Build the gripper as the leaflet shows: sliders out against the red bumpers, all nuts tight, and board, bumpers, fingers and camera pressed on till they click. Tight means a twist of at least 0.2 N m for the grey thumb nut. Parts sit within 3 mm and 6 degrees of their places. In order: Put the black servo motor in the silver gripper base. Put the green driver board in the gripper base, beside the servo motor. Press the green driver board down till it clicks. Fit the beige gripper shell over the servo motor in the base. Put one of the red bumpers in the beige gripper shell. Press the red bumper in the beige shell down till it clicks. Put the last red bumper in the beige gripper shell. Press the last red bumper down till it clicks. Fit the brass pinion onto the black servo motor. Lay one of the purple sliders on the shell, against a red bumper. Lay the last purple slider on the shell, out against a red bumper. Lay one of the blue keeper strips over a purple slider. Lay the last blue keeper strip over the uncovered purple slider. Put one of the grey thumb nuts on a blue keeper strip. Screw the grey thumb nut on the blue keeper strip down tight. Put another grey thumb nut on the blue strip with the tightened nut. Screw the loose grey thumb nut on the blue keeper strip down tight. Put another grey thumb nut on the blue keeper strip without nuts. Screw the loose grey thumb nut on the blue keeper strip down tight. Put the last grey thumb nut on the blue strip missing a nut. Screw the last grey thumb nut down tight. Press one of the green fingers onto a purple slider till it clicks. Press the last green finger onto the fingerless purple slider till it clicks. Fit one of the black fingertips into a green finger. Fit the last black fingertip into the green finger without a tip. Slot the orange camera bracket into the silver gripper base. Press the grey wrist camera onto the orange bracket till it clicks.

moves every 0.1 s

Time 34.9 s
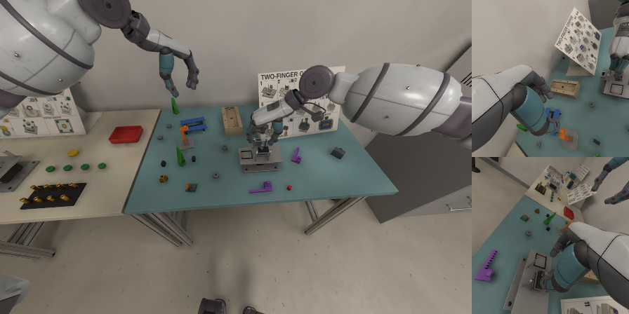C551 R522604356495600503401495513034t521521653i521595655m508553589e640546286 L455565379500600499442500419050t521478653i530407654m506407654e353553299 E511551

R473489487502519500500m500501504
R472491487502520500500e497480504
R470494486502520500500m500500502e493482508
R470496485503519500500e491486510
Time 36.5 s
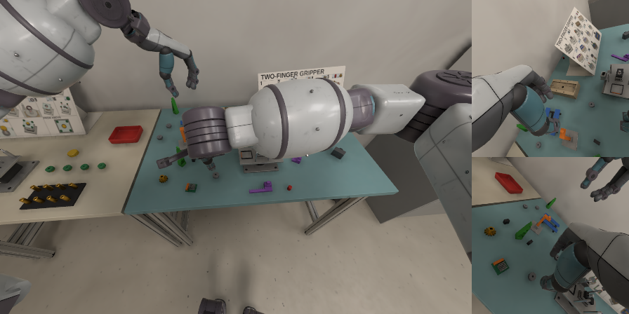C551 R475603332509599508466495594034t521521653i521595655m508554593e597544317 L455565378500600499442499419050t521478653i530407654m506407654e353553298 E511551

R471508486501520497500e438508521
R471509486501520497500e436506518
R471511487500520497500e436501515
R472514487500519496500e437508511
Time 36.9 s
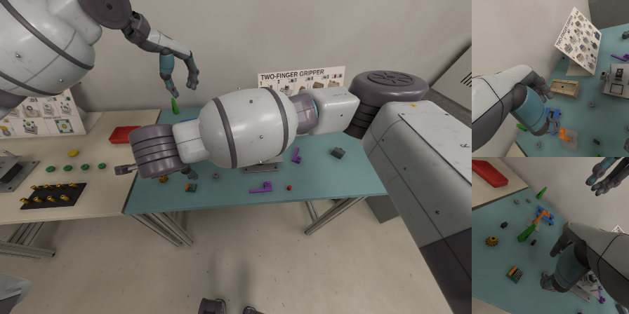C551 R464607327514599506493495600034t521521653i521595655m508554593e573547324 L455565379500600499442499419050t521478653i530407654m506407654e353553298 E511551

R475516489500519496500e444514507
R480522490500517497500e453522502
R488528494500511498500e471521500
R496530497e487518498
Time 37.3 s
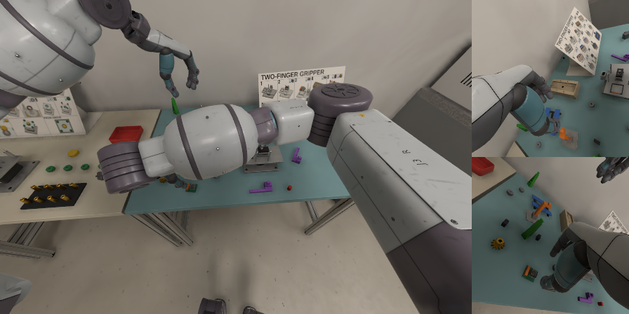C551 R457616324518598503513495599034t521521653i521595655m508554593e555554325 L456565379500600499442499419050t521478653i530407654m506407654e353553298 E511551

R501522499e497512498
R501508500500500500500e500503499
hold
hold
